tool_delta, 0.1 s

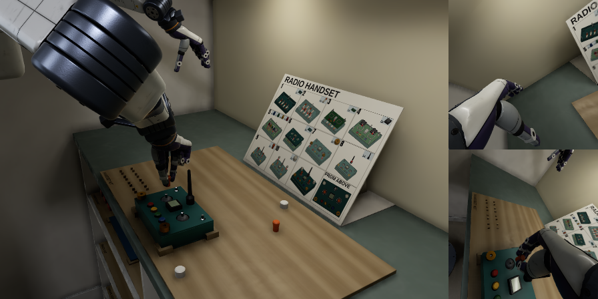R -135 405 779, -2 100 3, 17 -2 99, 6, tips 15 35 124, 24 56 126, 6 56 125, -10 42 56, -22 42 51. L -108 241 1271, 0 100 0, -82 0 -57, 96, tips 15 12 123, 21 -106 124, 4 -106 125, -13 -106 122, -28 -104 102. Base. Camera 509, 0 39 92, 100 0 0

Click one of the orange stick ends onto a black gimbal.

R500500509500500500494t500510497i499495498m500495498r500500500l500500500 L500500500t500500500i500500500 B500500500
